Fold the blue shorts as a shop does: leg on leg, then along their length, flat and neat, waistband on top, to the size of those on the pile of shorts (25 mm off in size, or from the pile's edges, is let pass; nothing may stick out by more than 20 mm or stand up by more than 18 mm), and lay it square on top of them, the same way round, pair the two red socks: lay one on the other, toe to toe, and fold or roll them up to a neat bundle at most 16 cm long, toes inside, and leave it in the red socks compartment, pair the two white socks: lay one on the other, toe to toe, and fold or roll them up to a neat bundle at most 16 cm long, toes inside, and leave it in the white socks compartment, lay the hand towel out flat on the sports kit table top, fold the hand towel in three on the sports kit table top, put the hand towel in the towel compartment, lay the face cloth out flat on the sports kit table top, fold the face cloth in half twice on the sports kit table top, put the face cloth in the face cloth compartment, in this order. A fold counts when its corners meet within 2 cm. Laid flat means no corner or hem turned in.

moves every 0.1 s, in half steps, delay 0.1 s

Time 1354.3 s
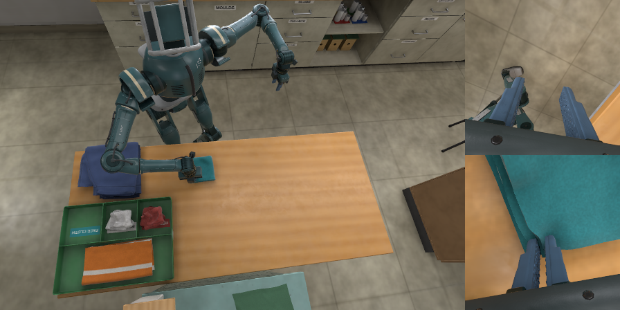C567 R474827347506600500599494512005e401746339 L585789475501600499535499406044e555736545

hold
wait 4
R500498500501500496500
R500494500501500490500
R499490498502500486500
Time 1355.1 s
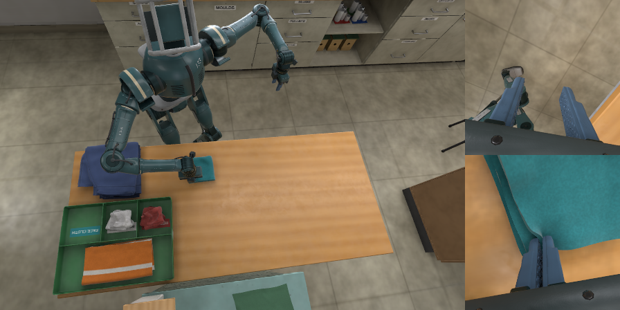C567 R475826347508600501599492512003e401746340 L585789475501600499535499406044e555736545

R499488498502500486500
R497490497501500484500
R497494497502500480500
R495496496503500476500
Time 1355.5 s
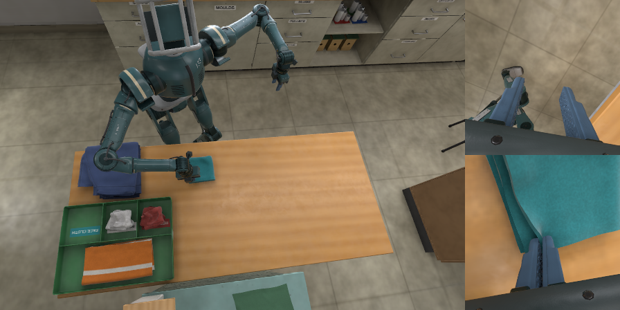C567 R474824347518598502598482512003e394745341 L585789475501600499535499406044e555736545

R492496498503500476500
R492498498502500480500
R494498498503500484500
hold
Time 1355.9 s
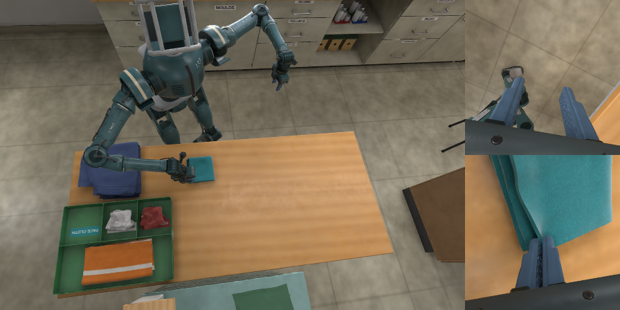C567 R473823346534594503593466511003e384745344 L585789475501600499535499406044e555736545

hold
hold
R499504498501500498500
R497510497500500494500
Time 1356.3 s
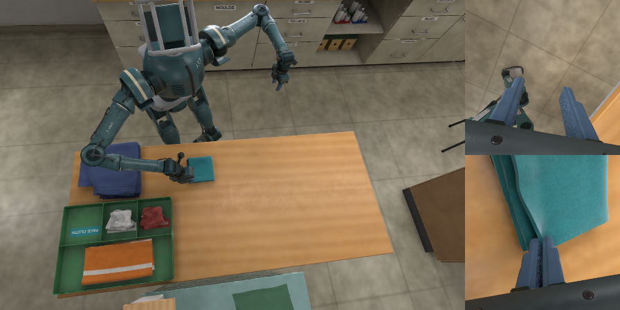C567 R473823346537593504592462511003e382745345 L585789475501600499535499406044e555736545

R497512497500500494500
R497510497500500494500
hold
hold
